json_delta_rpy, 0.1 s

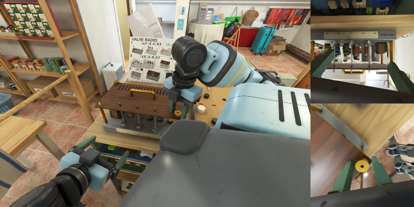R 285 -388 1006, 1 0 -100, -98 21 -1, 39. L 411 -169 955, 33 -83 -45, 94 26 20, 110. Base. Head -55 40. Camera 160 -70 1326, 44 -63 -64, -82 -57 0

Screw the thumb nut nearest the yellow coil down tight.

{"right": {"grip": 0.33}}
